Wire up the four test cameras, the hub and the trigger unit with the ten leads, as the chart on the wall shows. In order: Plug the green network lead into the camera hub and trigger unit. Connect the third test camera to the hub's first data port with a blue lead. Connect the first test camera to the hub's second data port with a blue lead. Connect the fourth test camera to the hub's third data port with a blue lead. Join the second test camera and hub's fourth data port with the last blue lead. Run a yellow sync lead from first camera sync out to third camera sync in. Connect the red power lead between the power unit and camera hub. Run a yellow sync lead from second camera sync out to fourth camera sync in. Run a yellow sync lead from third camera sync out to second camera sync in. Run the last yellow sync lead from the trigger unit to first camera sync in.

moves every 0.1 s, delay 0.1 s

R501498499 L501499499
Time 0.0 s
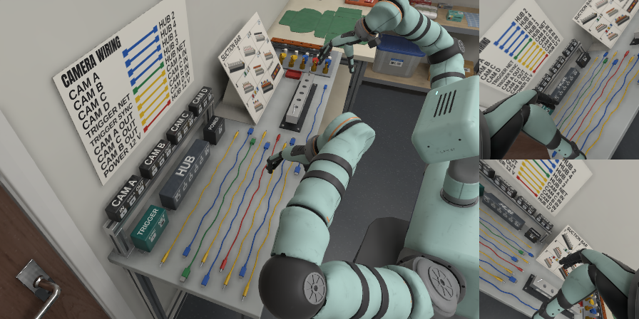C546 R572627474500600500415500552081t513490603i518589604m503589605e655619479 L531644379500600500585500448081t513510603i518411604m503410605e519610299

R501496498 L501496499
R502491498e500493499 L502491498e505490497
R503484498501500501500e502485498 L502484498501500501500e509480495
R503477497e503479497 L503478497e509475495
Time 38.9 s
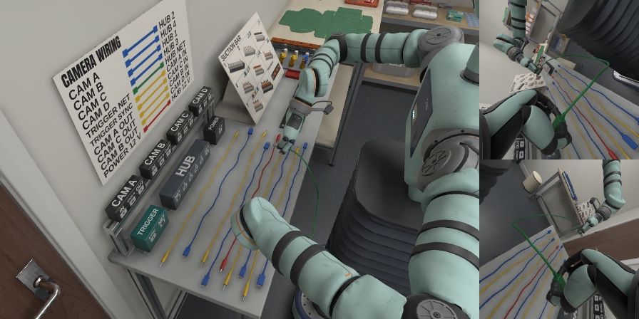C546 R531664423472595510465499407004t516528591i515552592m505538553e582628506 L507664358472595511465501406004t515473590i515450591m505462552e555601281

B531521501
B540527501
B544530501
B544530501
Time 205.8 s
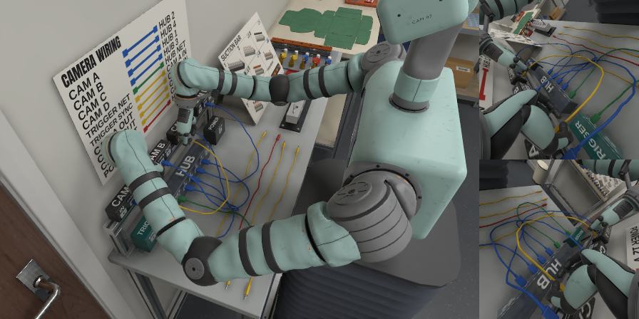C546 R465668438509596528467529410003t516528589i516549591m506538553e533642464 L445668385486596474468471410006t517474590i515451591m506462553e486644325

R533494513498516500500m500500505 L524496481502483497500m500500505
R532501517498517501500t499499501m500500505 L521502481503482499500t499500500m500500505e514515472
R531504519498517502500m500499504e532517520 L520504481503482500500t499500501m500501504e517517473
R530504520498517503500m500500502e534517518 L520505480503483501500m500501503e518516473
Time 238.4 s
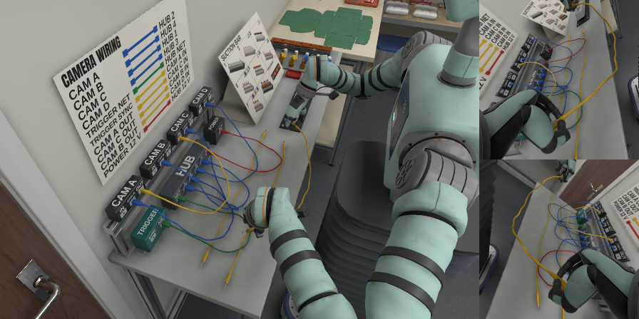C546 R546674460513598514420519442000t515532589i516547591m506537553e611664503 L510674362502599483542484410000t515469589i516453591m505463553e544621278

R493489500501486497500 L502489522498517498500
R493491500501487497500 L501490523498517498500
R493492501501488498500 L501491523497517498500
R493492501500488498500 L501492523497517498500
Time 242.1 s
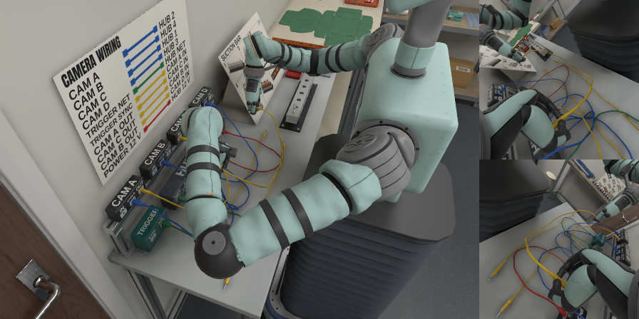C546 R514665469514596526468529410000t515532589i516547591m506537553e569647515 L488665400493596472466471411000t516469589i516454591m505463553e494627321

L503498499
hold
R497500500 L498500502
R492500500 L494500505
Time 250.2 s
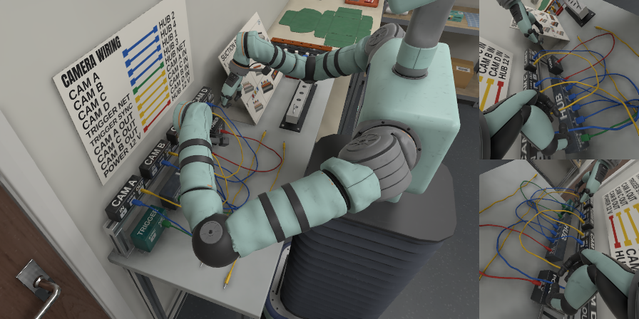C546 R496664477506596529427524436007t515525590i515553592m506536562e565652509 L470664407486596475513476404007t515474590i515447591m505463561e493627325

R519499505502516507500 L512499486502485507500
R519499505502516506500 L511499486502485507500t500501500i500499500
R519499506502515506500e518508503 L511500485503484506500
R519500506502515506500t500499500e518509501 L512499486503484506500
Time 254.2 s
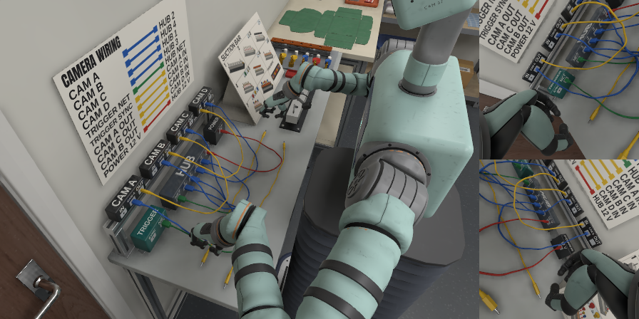C546 R530682479500599512400499505008t514524590i515555592m506536562e619660499 L481680349493599490589502455009t515475590i515446591m505463562e519619272

R519513501495501500500 L515514481504495498500
R519513500496501500500 L516514482504496498500
R518512500496501500500 L516514483504496497500
R513511501496501500500 L510513485503496498500
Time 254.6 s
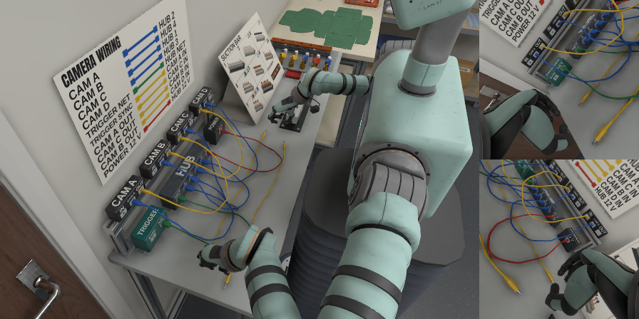C546 R538689480500600504400499507008t514524590i515555592m506536562e632658495 L487688341497600496592501461009t515475590i515446591m505463562e527614267

R508509502497501500500 L504510490502497499500
R504505502 L501505495501498499500
hold
hold
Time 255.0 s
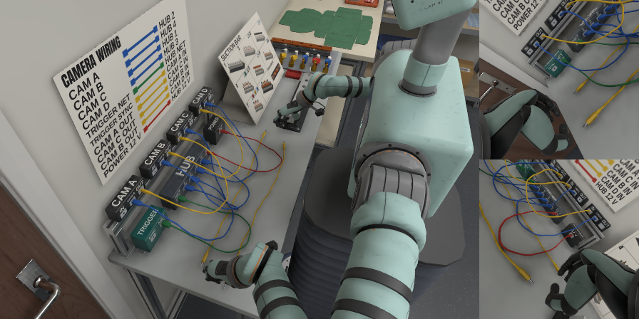C546 R542693480500600500400500508008t514524590i515555592m506536562e637657493 L490692336500600500594500465009t515475590i515446591m505463562e530613265

hold
hold
L501499500
R499499499
hold
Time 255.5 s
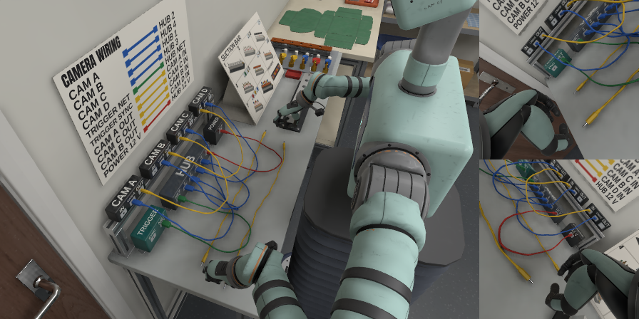C546 R542693480500600500400500508008t514524590i515555592m506536562e637657493 L490693336500600499594500465009t515475590i515446591m505463562e530613265

hold
hold
R500503499 L501503500
R500510498 L501510500
R501519498e502509488 L501520500501500500500
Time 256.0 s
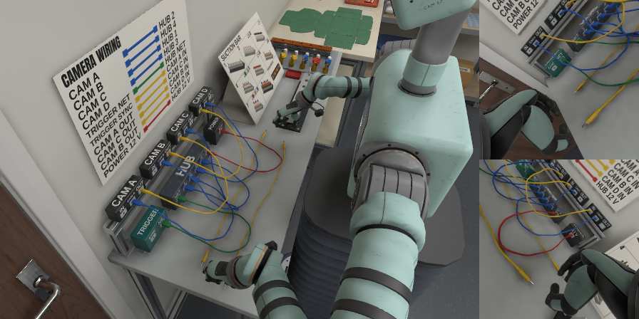C546 R542694479500600500400500508008t514524590i515555592m506536562e637658492 L490693336500600499594500465009t515475590i515446591m505463562e530614265

R501526496e503512484 L501526501
R500523493e501511485 L502524504
R500516490 L503518508500499500500
R500508486 L504509512
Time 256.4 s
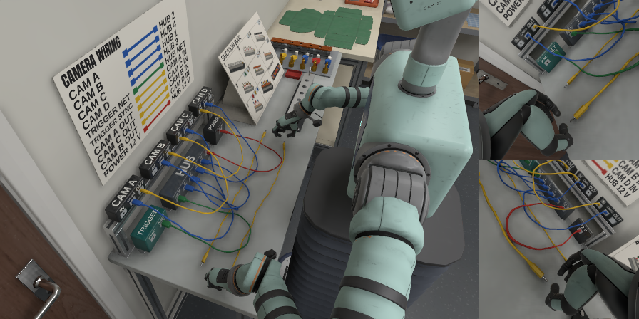C546 R542704477500600500400500508008t514524590i515555592m506536562e638662487 L491704337500600500594500465009t515475590i515446591m505463562e532624266

R499503483 L506502515
R499501484 L507500516
R499500486 L506501515e497513506
R500502491 L503503509
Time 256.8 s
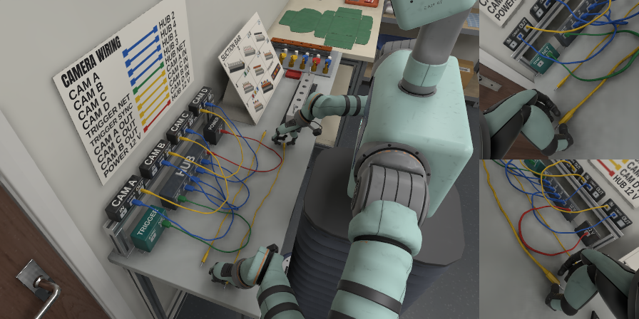C546 R541707471500600500400500508008t514524590i515555592m506536562e637666481 L493707343500600500594500466009t515475590i515446591m505463562e532633269

R500505497 L501504503
L501502501
R501501500
Rt500502500i500498500 L501500500t500498501i500502501
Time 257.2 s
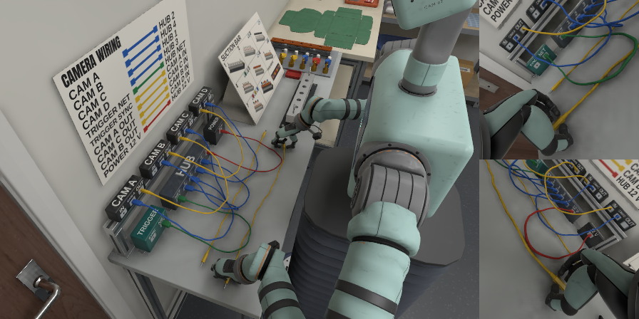C546 R541708468500600500400500508008t514524590i515554591m506536562e637667479 L493708345500600500594500466008t515475590i515446591m505463562e532636270

Rt500505500i500496500 Lt500496501i500504501
Ri500496501
Ri500496501 Lt500497500i500504501
Ri500496501 Li501504501
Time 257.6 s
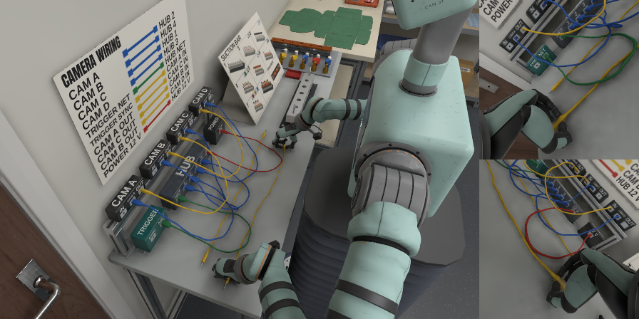C546 R541708468500600500400500508002t514528590i515551591m506536562e637667479 L494708345500600500594500466003t515472590i515449591m505463562e532635270

Ri500496501 Li501504500
Rt500501499i500498499 Lt500499499i500502499
R501499500t502509495i502492495m500500498 L501499500t501491495i501508495m500500498
R501496500t502516490i503486490m500500497 L501496500t502484490i503514490m500500497
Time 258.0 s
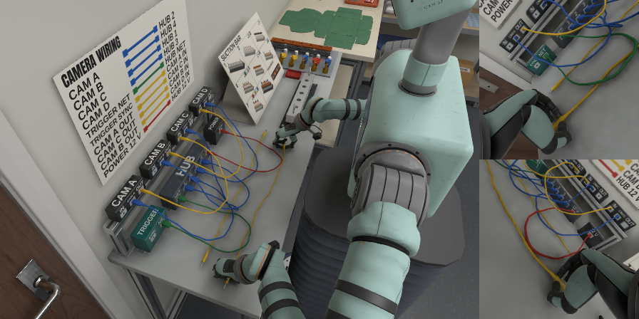C546 R541708468500600500400500508001t514529590i515548591m506536562e637667479 L494708345500600500594500466001t515471590i516452591m505463562e532635270

R500492501t502517490i503485490 L500492500t502483489i503516489
R500488501t502517490i503483489m500500497 L500488500t502483490i504517489m500500497
R500482500m500500497 L500482500
R500477500 L501477501m500500497
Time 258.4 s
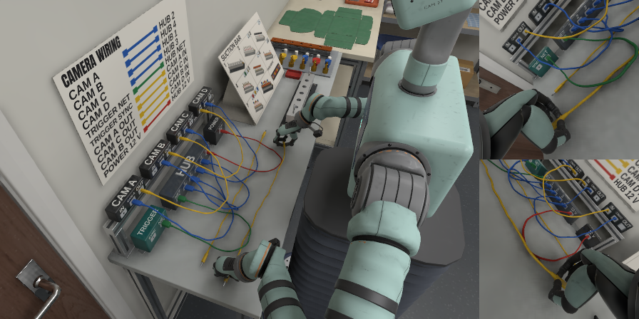C546 R541705468500600500400500508000t514531589i516547591m506536558e637667480 L494704345500600500594500466000t515469589i516453591m505463559e531634270

R501479500t503517490m500500497 L501479501
R501485500 L500485501
R500492500 L500491500m500500498
Rm500501498
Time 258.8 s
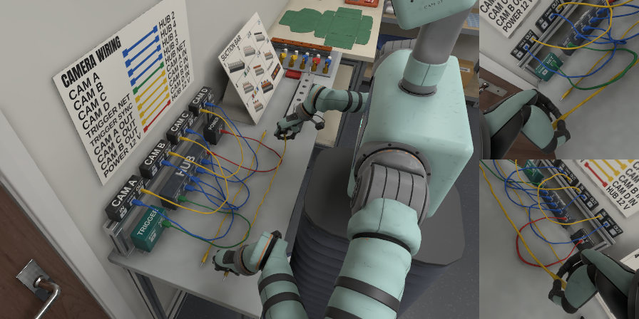C546 R541697468500600500400500508000t514531589i516547591m506536555e635666482 L494697345500600500594500466000t515469589i516454591m505463556e530628268

hold
Lm500500498
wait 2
Li504517488m500499499
L499498500
hold
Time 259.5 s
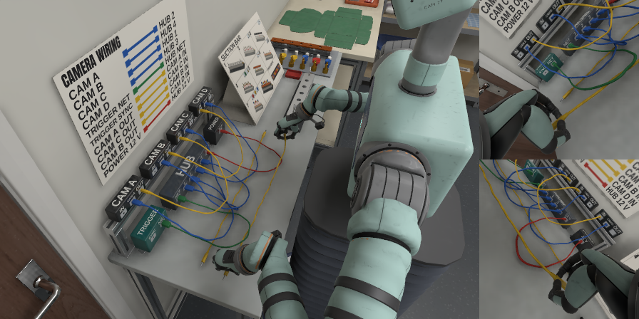C546 R541697468500600500400500508000t514531589i516547591m506537553e635666482 L494697345500600500594500466000t515469589i516454591m505463553e530628268

hold
hold
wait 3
R503498499499501495500 L504498499498501496500
R505497498499502490500 L508498498496502491500
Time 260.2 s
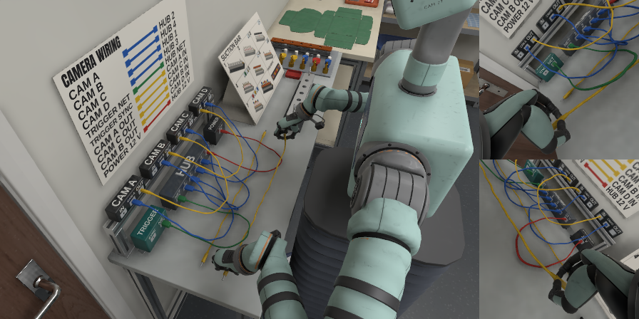C546 R541697468501600500400501508000t514531589i516547591m506537553e635666482 L494697345501600500594499466000t515469589i516454591m505462553e530628268

R507497497498503487500 L510497498495502487500
R509497496497504484500 L512497497494502485500
R511497495497504482500 L513497496493502484500
R513497495497504482500 L514497496493503483500
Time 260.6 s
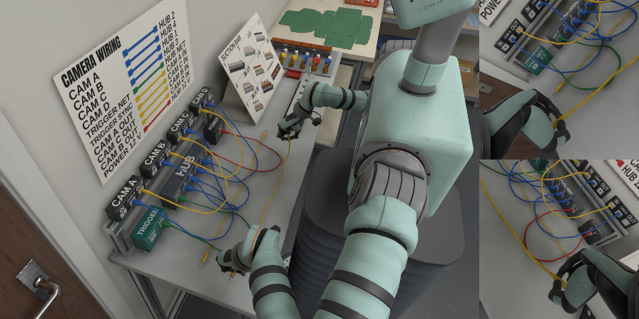C546 R545696466518598496403519512000t514531589i516547591m506537553e628668485 L498696344517598493591481464000t515469589i516454591m505462553e525624269

R513496495497504482500 L514497496493503483500
R513496495497503482500 L514496497493503484500
R512496495497503482500e476491520 L514496497493503483500
R511495496497503482500e474486525 L514494497493503483500
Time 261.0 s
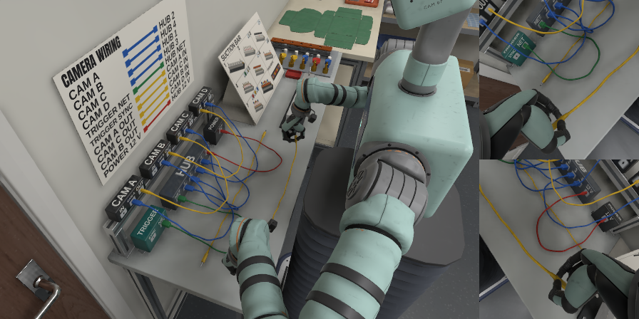C546 R552695463546588490413547516000t514531589i516547591m506537553e618667491 L506695341542588480581453464000t515469589i516454591m505462553e520621272

R509489496498501483500e470476532 L512487498493505485500
R506480497498498486500t504517490i504483487m500501499 L509480500494508487500
R500469498498493492500e465461534 L503470503497511492500
R494463498498488498500e466462529 L498463507500513497500
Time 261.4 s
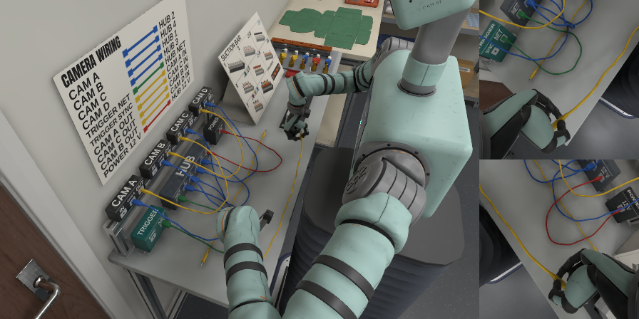C546 R555688462564576488425565514000t514531589i516547591m506538553e606658503 L510688340557576467565434462000t515469589i516454591m505462553e515619275

R491465496497485502500e472474516 L496466511504515500500
R489472493496485504500e479489505 L496473513506516502500
R488479491495485506500 L497479515508515502500t503483491i504517487
R488483490494485507500 L496483517509514502500
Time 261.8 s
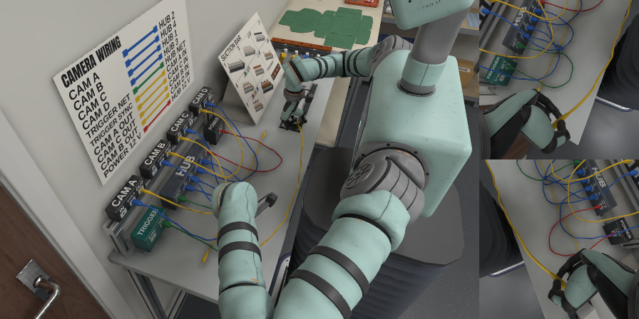C546 R550675460562578499422562494000t515531589i516547591m506538552e594646511 L508675345547579460555438444000t515469589i516454591m505462553e511613277

R487486490494486508500 L496486517509515502500
R486488491494486508500 L496488517509515502500
R486490493494485508500 L495490517510514503500
R485491494495485508500e491509491 L493492517510514503500
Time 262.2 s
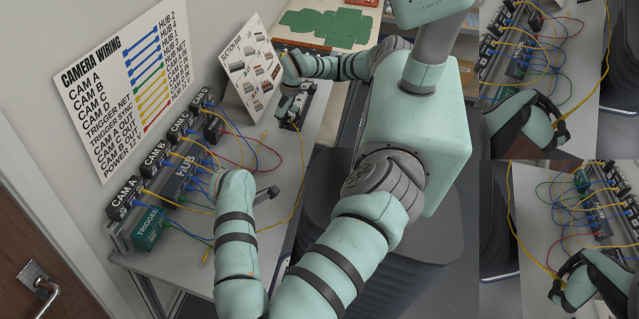C546 R543670456552585505419551471000t515531589i516547591m506538552e588649508 L505670353536585462542449425000t515469589i516454591m505462553e509614279

R484493494495486508500e491510490 L492493516509514503500
R483494495494486508500e492514486 L491493516509514502500
R482494496494486508500e492517483 L490494516510514502500
R482495496495486508500 L489495517510514503500
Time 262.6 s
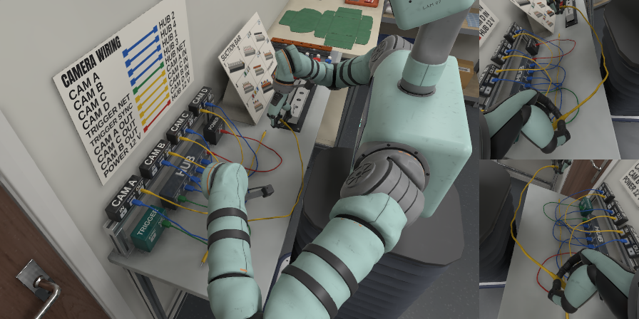C546 R535667454540591508423538449000t515531589i516547591m506538552e585654503 L501667361525592468525462411000t515469589i516454591m505462553e507618281

R482496496495486508500 L489496516509514503500
R481497497494486508500 L488496516509515503500
R481497497495485509500e491509487 L488496516510515503500
R481496497495485509500e489506488 L488497516510514503500
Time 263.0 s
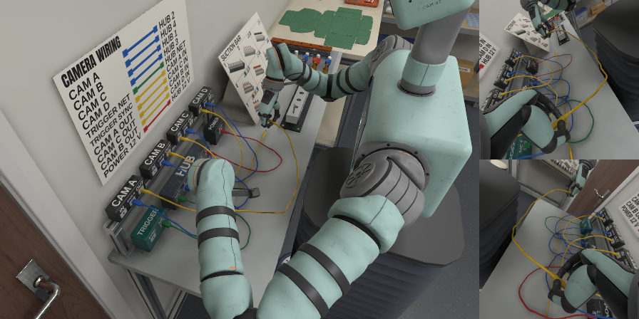C546 R527666453528596507431526432000t515531589i516547591m506538552e580661495 L495666367516596476508474404000t515469589i516454591m505462553e505623285

R480496498495485508500t503516491e487508483 L486497517509514503500
R478497498495486508500 L485497518509514502500
R474498498495486508500 L482498520509515502500
R470499499495486507500 L478499522508515503500
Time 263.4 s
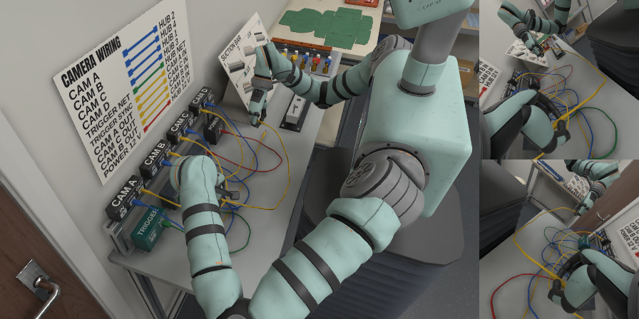C546 R515665451513599504448510415000t515531589i516547591m506538552e575664489 L488666377508599489484490402000t515469589i516454591m505462553e502630290

R462501500495487506500e473496484 L472500526507513502500
R455503501496489505500 L466503529506510501500
R451505504498494504500 L462505531504506501500
R452506505500498502500 L461506529
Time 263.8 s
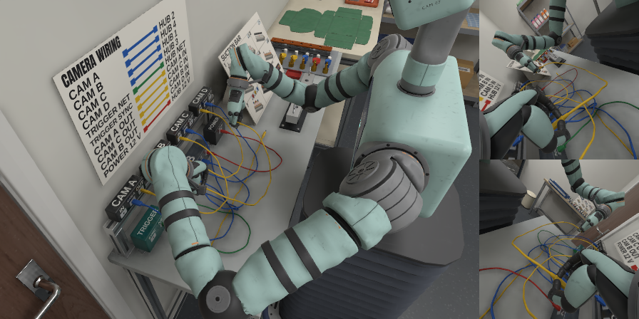C546 R496667451506600498465500407000t515531589i516546591m506538552e562662481 L473667389506600498466500406000t515469590i516454591m505462553e496635304

R457507504 L464507525500500501500
R463507505e474481488 L469508520
R470507507e479481495 L473507515
R476507508e484481500 L476507511
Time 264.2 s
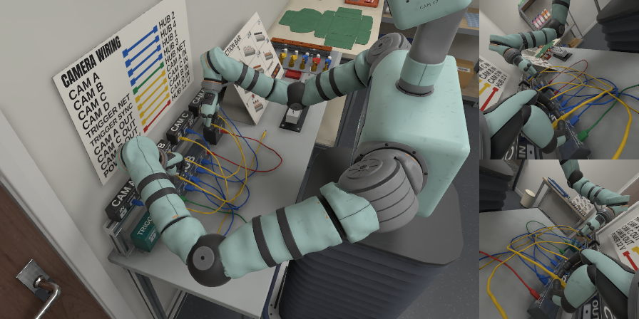C546 R477671454506600498466500406000t515531589i516546591m506538552e549654474 L458671400506600498465501406000t515469590i516454591m505462553e490636322

R483504507500501501500e487484501 L482504507
R488500506 L488501504
L494499501
R500497501
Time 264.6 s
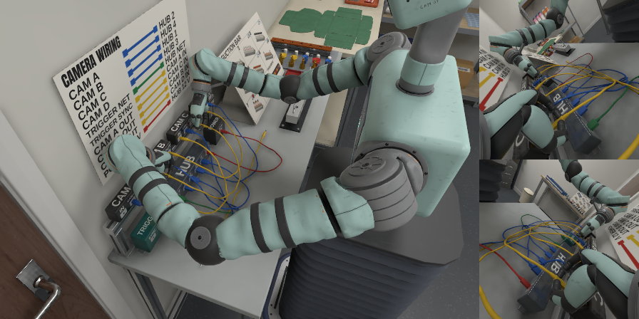C546 R470673456506600497466500406000t515531589i516546591m506538552e543648474 L450673403506600498465500406000t515469590i516454591m505462553e488634331

hold
L502498500
hold
hold
hold
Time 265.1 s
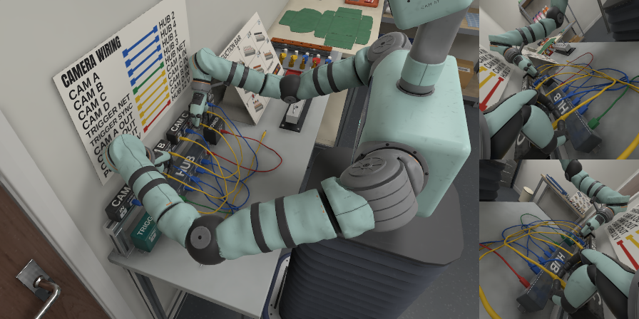C546 R470673457505600498465500406000t515531589i516546591m506538552e543647474 L450673403505600498465500406000t515469590i516454591m505462553e488634331

R502498500 L502498500i504517486
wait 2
L502499499
hold
L501498500
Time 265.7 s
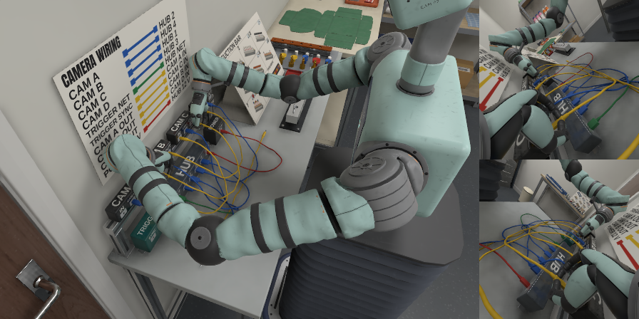C546 R470673457505600498465500406000t515531589i516546591m506538552e543648474 L450673403505600498465500406000t515469590i516454591m505462553e488634331

L499498501500499499500t504484491
L498499501500498499500
L499499501
L499498501
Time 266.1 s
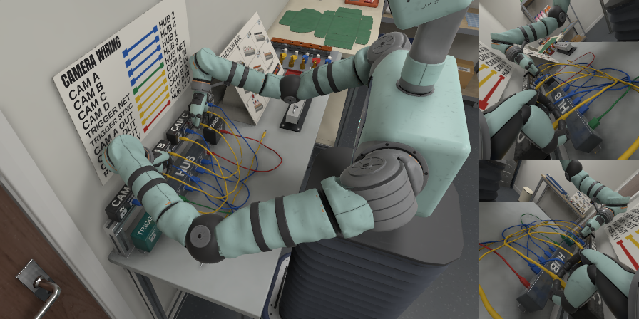C546 R470673457505600498465500406000t515531589i516546591m506538552e543648474 L449673403506600498467500406000t516469590i516454591m505462553e488634332

L499498501
R501499500500499501500 L499497501
R499500500501498501500
R499500500501498501500 L500498500
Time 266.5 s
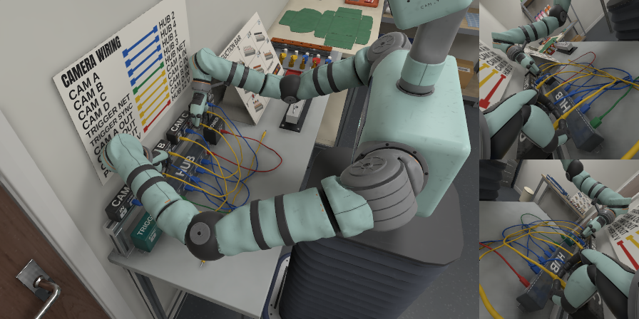C546 R470673457505600498466500406000t515531589i516546591m506538552e543648474 L448673403506600498467500406000t517469590i516454591m505462553e488633333

R500500500 L500498500
L500498500
hold
hold
R500499500500499500500 L501499500
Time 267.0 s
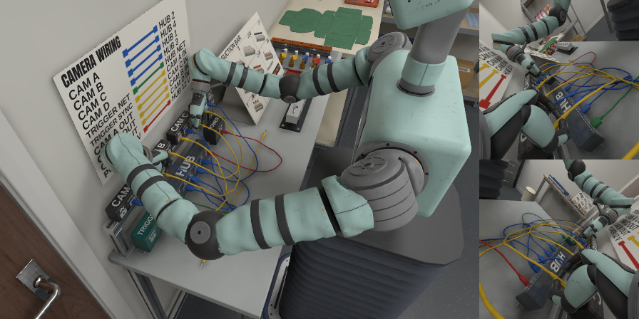C546 R469674457504600499467500405000t515531589i516546591m506538552e542647474 L448673403506600498467500406000t518469590i516454591m505462553e488633333

R498499500 L503499501
R498498500 L504499501
R499497500 L504499500t500484492i504517486
R500497500 L504499500
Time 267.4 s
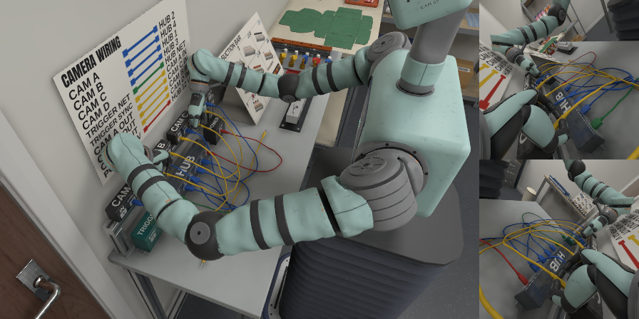C546 R468674457504600499468500405000t515531589i516546591m506538552e542646473 L449673404506600498467500406000t518469590i516454591m505462553e488634333

R500497500
R500497500
R500497500
R500497500
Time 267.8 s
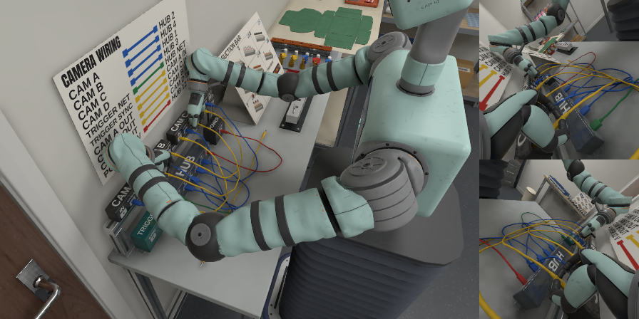C546 R468673457504600499468500405000t516531589i516546591m506538552e541645473 L450673404506600498467500406000t517469590i516454591m505462553e488634332

Rt502516492i504483486
hold
hold
hold
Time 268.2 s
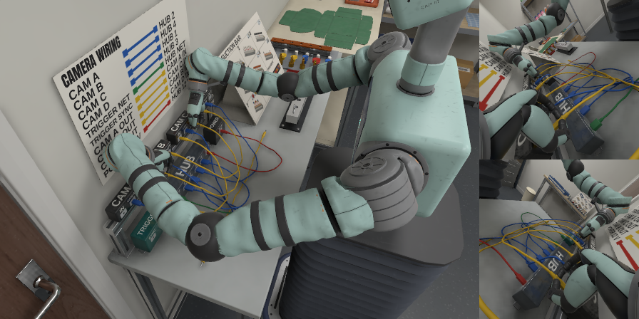C546 R467673457504600499468500405000t516531590i516546591m506538552e541645473 L450673404506600498467500406000t517469590i516454591m505462553e488634332

hold
hold
hold
hold
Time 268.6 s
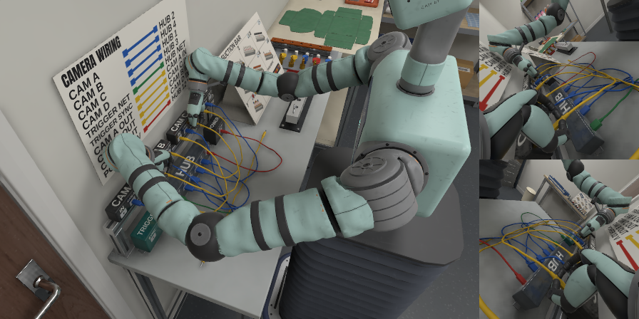C546 R467673457504600499468500405000t516531590i516546591m506538552e541645473 L450673404506600498467500406000t517470590i516454591m505462553e488634332

hold
hold
Lt500483490
hold
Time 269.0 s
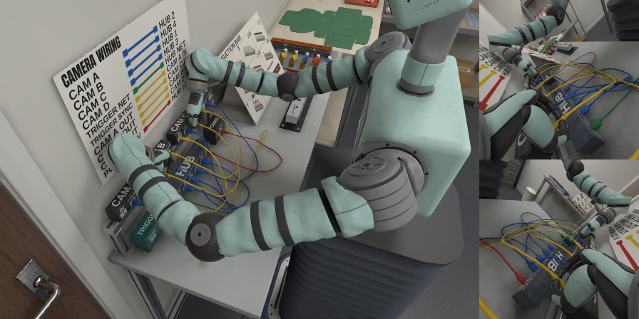C546 R467673457504600499468500405000t516531590i516546591m506538552e541645473 L450673404506600498467500406000t517470590i516454591m505462553e488634332

hold
L501499499500503501500
L501499498501506503500
L501499498501507503500
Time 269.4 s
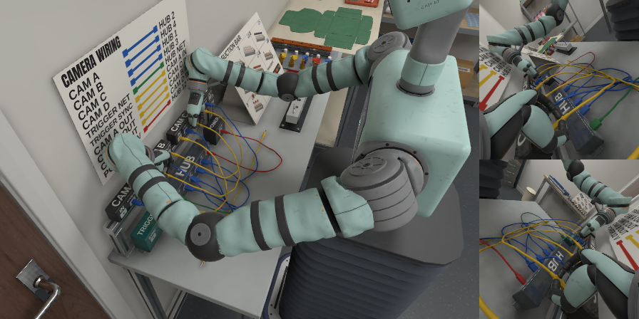C546 R467673457504600499468500405000t516531590i516546591m506538552e541645473 L449674404505600498465500406000t516470590i516454591m505462553e488634333

L501500499501507503500
L501499500
hold
hold
